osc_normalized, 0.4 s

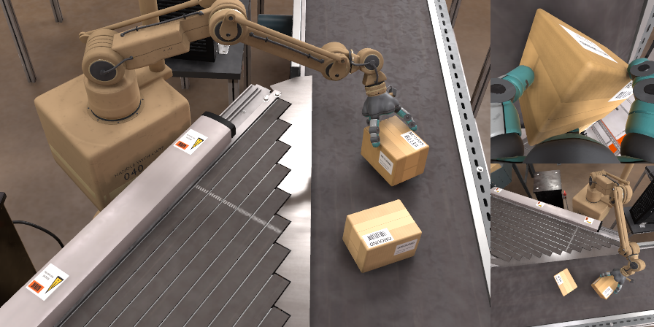R 627 553 90, 57 -13 -81, 79 -18 59, 119, tips 0 -59 122, 66 38 120, -65 37 120. Camera 1344 -604 1417, -51 43 -75, 65 76 -1

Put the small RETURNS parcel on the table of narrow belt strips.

[-0.021, -0.016, 0.120, 0.000, 0.000, 0.000, -0.57, 0.000, 0.000, 0.000, -0.006, 0.006, 0.000, 0.006, 0.006, 0.000]
